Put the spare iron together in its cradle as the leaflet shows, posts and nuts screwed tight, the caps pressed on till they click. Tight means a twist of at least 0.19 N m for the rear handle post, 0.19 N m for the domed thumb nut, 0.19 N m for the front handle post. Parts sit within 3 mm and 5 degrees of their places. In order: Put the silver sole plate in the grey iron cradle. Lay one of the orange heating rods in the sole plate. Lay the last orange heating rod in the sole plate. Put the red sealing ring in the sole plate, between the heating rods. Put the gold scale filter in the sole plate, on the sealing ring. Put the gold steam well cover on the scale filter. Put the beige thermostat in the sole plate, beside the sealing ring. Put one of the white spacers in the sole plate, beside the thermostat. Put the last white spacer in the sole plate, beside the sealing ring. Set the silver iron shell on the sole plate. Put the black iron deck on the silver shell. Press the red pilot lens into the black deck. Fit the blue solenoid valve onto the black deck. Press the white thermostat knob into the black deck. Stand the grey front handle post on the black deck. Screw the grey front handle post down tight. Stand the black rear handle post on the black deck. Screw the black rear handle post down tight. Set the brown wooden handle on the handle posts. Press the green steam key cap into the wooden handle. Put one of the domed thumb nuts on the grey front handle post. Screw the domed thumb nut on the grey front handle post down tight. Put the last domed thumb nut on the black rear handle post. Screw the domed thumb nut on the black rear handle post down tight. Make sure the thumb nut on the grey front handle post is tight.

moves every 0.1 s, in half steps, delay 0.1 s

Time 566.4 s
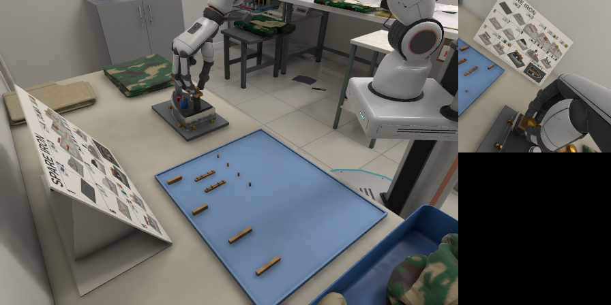C538 R469605465497600497417496444013t520550676i534583677m508584677r486561579l469560572e589497483

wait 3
Rt504514496i498494498m500493497
Rt499500500i500499500m500499500
Rt500499500i500501500m500501500
R502498502t500499500i500501500m500501500
Rt501499500i500502500m500502500
Rt500498500i500502500m500503500
Rt501494500i499506500m500505500r500498505l501498504
Rt501495500i499506500l500498504
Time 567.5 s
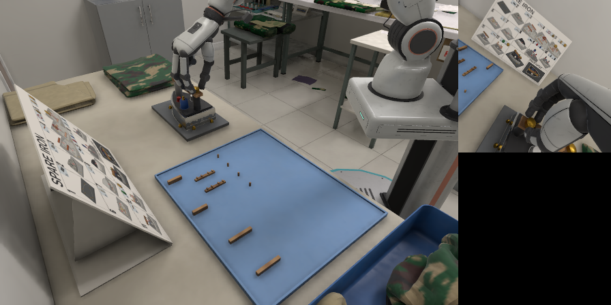C538 R469605465496600497417496444021t520546676i535587678m509588678r486561579l469560572e589497483

Ri499504500r500496506l501497508
Rt501499500i500501500r500499508l500499505
R502498500500492500500r500499506l500501504
R502498500500478500500r500501505l501500502
R500498502500466500500r500500503l501500502
